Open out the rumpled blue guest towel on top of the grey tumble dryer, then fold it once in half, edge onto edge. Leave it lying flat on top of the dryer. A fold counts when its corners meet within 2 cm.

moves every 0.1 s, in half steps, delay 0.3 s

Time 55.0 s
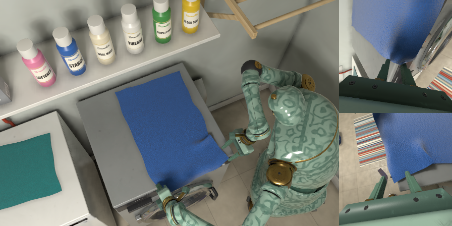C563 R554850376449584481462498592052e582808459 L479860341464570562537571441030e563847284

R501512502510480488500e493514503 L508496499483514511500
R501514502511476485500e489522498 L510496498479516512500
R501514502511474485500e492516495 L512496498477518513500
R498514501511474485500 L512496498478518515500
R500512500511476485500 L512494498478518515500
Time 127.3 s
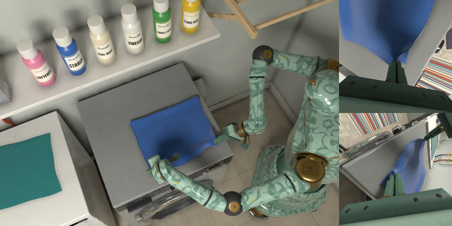C563 R542851393422562487439421489003e593786467 L472850363474589537538545419002e552818313

R486428553491508510500 L481432546526492522500
R485428555489508511500 L480430548526490522500
R483430558490508512500 L478432553524488523500
R482434560492508514500 L476432556522486524500
R479434564493508515500 L475434557521486522500
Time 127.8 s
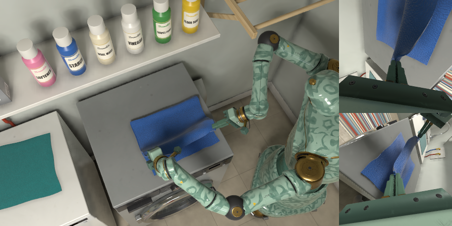C563 R538832406417555487445417499003e599778482 L468833374456572554530569434002e553818312

R479434564490508514500 L475434557521486522500
R481438563490506514500 L476436554520486520500
R483442558492506514500 L479440551518486519500
R488454543495506510500 L482454537515488516500
R494470528497504508500 L489470521509492512500
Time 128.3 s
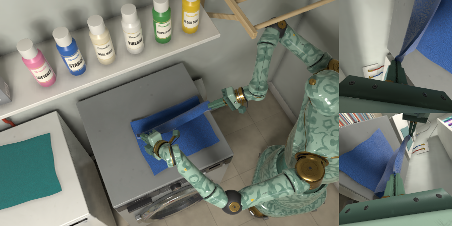C563 R532814422410543488456411510003e608776496 L461815389437550560522585453002e550818319

R499486513 L494488507505496507500
hold
hold
L499500496
L499500496498498501500
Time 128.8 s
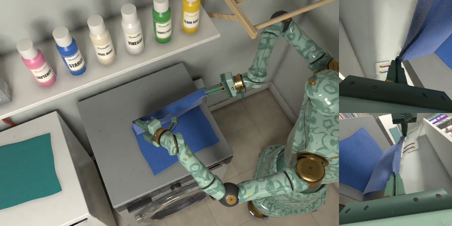C563 R529806430407536489463408515003e612777501 L458806397429537560517591463002e549818323

hold
hold
hold
hold
hold
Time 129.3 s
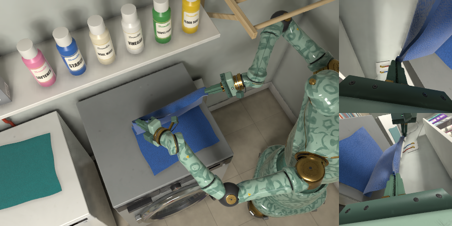C563 R529806430407536489463408515003e612777501 L458806397429537559517591463002e549817324

hold
R501494508500502500500 L495496504501498502500
R497486520498502501500 L491490516501496504500
R489476538495502504500e520498520 L482478532504492505500
R484468553493504505500e526504529 L477470545507490506500
R480464561493504505500e527510532 L473464553507490508500e492476557
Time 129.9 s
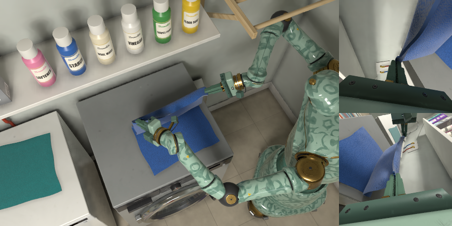C563 R529805431407536489463408515003e613777503 L458805398428536560516592464002e548817326

R479462562492502507500e527512531 L472464556508490510500
R480460561492504507500 L473462553508488510500
R483466558494504507500 L475468548507488508500
R487474545495502504500 L481474535505492507500
R492482531497502503500 L487484522502494506500
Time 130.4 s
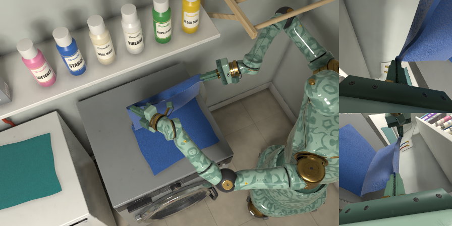C563 R523796446405530488468408522003e620779510 L452797412423528557514595471002e546811342

R499490513 L492492507
hold
hold
hold
hold
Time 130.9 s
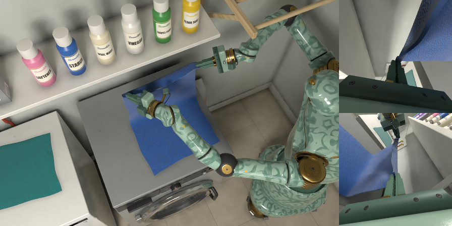C563 R520791454404526488471408525003e623780513 L448792420419523554511596475002e546807350

hold
hold
hold
hold
hold
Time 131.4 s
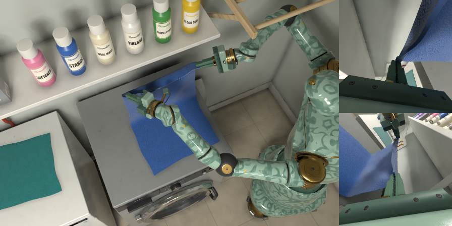C563 R520791454404526488471408525003e623780513 L448792420419523554511596475002e546807350

hold
hold
hold
hold
hold
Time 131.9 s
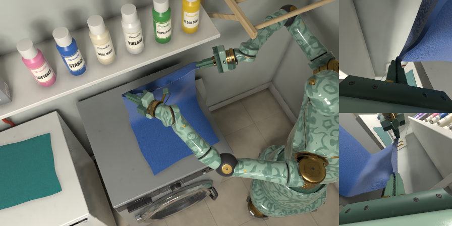C563 R520791454404526488471408525003e623780513 L448792420419523554511596475002e546807350

hold
hold
hold
hold
hold
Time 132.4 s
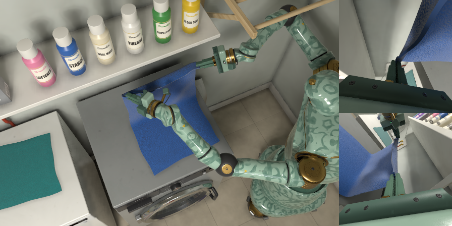C563 R520791454404526488471408525003e623780513 L448792420419523554511596475002e546807350

hold
R501508504499502498500 L496508495
R501518508 L497518497
R497534516500502496500 L496536500
R494548519500500494500 L494548500
R497558516502500493500 L494556496497498499500
R502560506503500492500 L499560487495500498500
R513558482507498489500e490508495 L511560466486504492500
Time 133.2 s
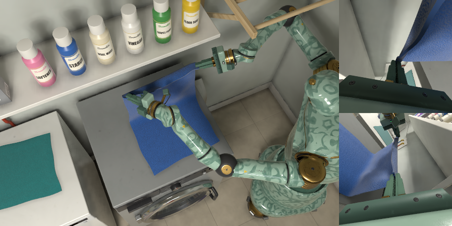C563 R519796456405528489470408525003e622784515 L448797421419523554511596475002e546811350

R522558457510496488500e481496484 L517560444480508486500
R529558440512494487500e474492476 L522562429477512483500
R532560432511492485500e470492471 L527560424476514481500
R535560429513492484500 L528562423473516478500
R536558431513492484500 L530560422473516478500
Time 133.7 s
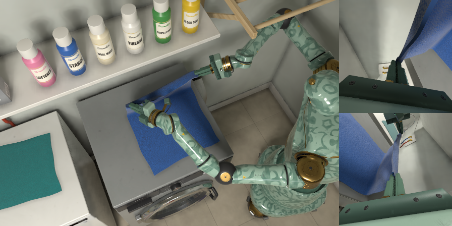C563 R520811452408536487462410519003e619786513 L451812414424534555516592466002e546818339

R535558433513492484500 L531560424475516480500
R533554434514490486500 L527554425478514481500
R532550437515488488500 L524548429482514481500
R531546441515488490500 L526546432485512482500
R530544444514490491500 L525544435487512482500
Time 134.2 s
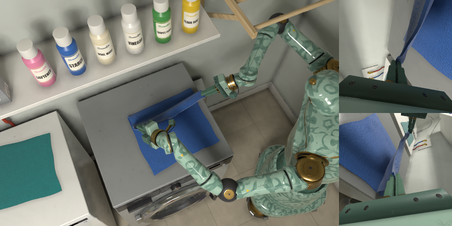C563 R528827434414549485450413505003e610785503 L459827396440558555525579444002e549820325

R528540449512490493500e474492459 L522540440487510483500
R522530462511492494500 L517530455491508486500e505494479
R516520475509494495500 L512520470493506492500
R512508487 L506506483
L503504492497500499500
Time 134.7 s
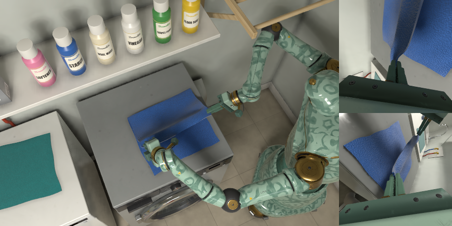C563 R535838419419556483445417490003e603785493 L465839380456572554530568433002e551821317

hold
hold
L500500496
hold
hold
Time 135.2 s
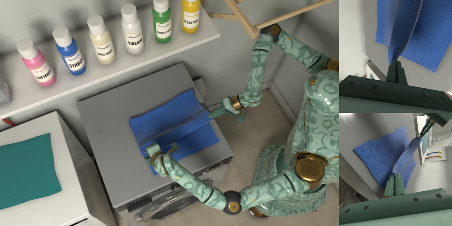C563 R536840417420557483444418487003e602784492 L466840378460574554530566431002e551820316

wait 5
R506502493 L501500491500500500500
R510502488501498497500 L504502483502500499500
R514502480 L509502473504500499500
R519502471 L511502468506502500500
R522502468500498500500 L512502463508504499500
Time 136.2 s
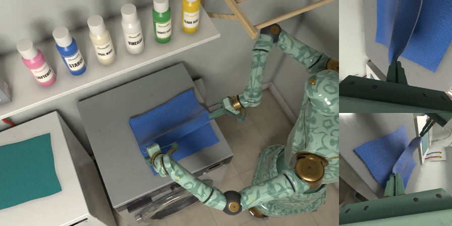C563 R536840416420557482444418487003e602784491 L467840377460574554530566431002e551820315

R520502469500496500500 L513502461508504499500
R517502477 L510502470506504500500
R513502484 L506500481
L502500489
hold
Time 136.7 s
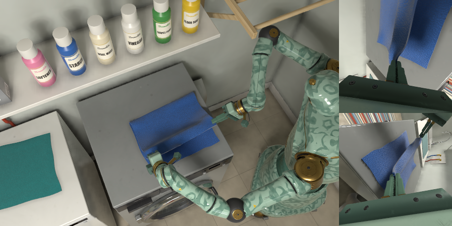C563 R540840409420557480445418486003e599784486 L470841369463570561528571436002e555822308

hold
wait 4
R507504497503500497500 L501502491500500500500
R508508493 L503506486503500501500
R510514488 L506512481504500500500
R513520484502500495500 L508518476504500500500
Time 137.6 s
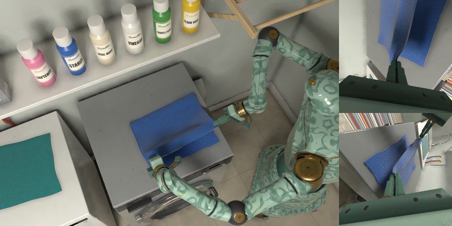C563 R541840408420557480445418486003e599784485 L470841368464570562528571436002e555823307

R513526484502500493500 L508524476505500502500
R513532484502500493500 L508528476507502502500
R511534485 L507532480507502502500
R512534487502500495500 L504532483508500503500
R511532489 L505530485508500503500
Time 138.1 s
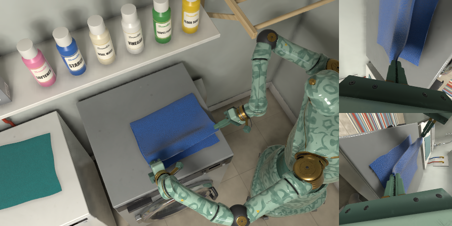C563 R542845404422560480442420485003e596786481 L472845364465566566527575439002e559826303

R509530490 L503528486505500502500
R510530492 L502526489505500502500
R509526495e494502485 L503524490505500502500
R509522495e497488480 L503520490503498503500
R507518495e498482477 L501516491501498504500
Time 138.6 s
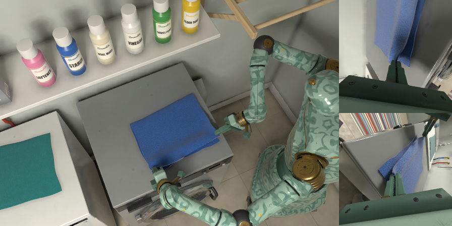C563 R544853401423561481441421484003e594791478 L473854360465561571525579444002e562831300

R507514497e499486485 L500512494
R506510500e499490487 L500508496501500502500
hold
L500500496500498500500
R506504500
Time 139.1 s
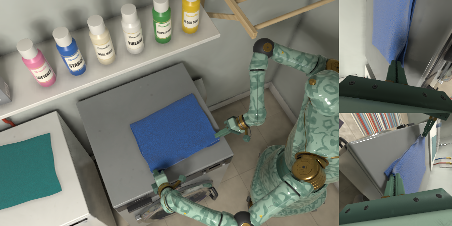C563 R544858400423561481441421484003e593788473 L474858359464559573523581446002e564833299

hold
R506504500501500497510 L499500496500498500511
hold
L501500497
hold
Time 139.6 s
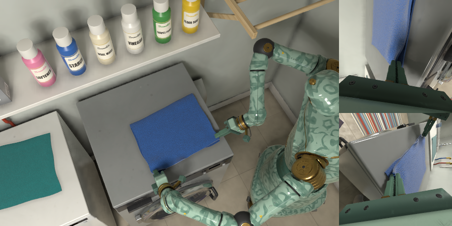C563 R544858400423561481441421484013e593788473 L474859359464558573524581447011e564834299

hold
hold
R504498500 L502498499
R507498502e501494497 L502498495
R511498502e503480492 L505498490
R516500503e505474490 L508498486
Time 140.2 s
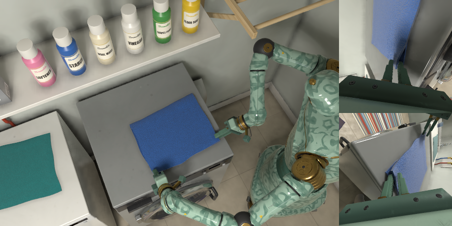C563 R545858400424562481440422484013e593788473 L474859359464558572524581447013e564834299

R521498505e507470489 L511498483
R526494505499500498500e508470488 L511496479
R529486508501500497500e510470498 L512486474497500499500
R531476508502500495500e515468505 L513474473493502498500e505494490
R531460508503500490500e521458511 L512458474488502496500e501468487
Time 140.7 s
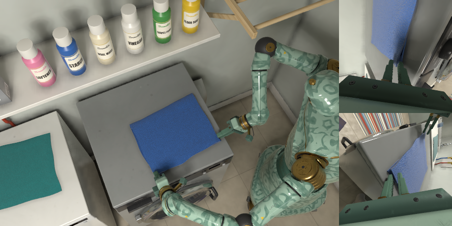C563 R549858401424562481440422484013e595781471 L475859355463558572524581447013e566833296

R528444506502500489500 L510444475485500493500
R524436506503500486500 L509436477484498491500
R519436506503500486500 L508438482484500491500
R512450504503500490500 L505450485485500495500
R507468502502500493500 L503466492490500497500
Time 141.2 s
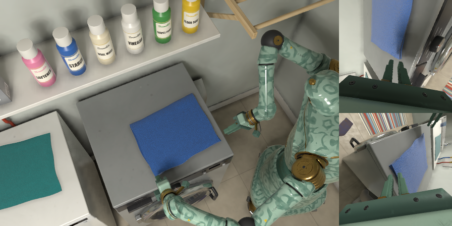C563 R556848403429568482434426483013e601770474 L478849348466566567527575439013e565825293

R504484500 L501486497
L500496500
hold
hold
hold
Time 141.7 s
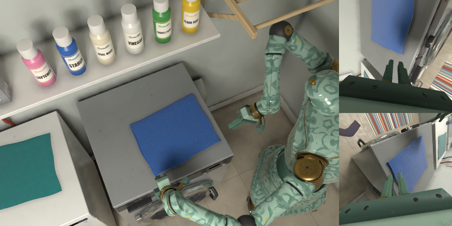C563 R559839404434573483429432482013e605765477 L479839346469573560530568433013e563820294

hold
L503498501
hold
hold
hold
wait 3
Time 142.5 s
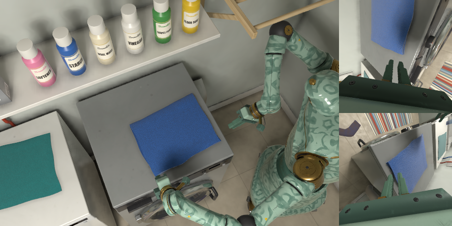C563 R559839404434573483429432482013e605765477 L479839346469573561530568433013e563820294

hold
hold
hold
hold
hold
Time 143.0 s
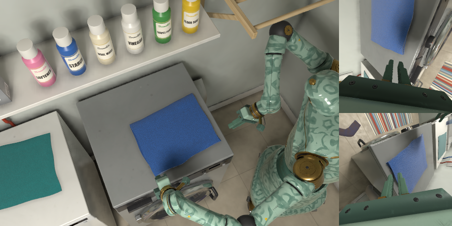C563 R559839404434573483429432482013e605765477 L479839346469573561530568433013e563820294

done
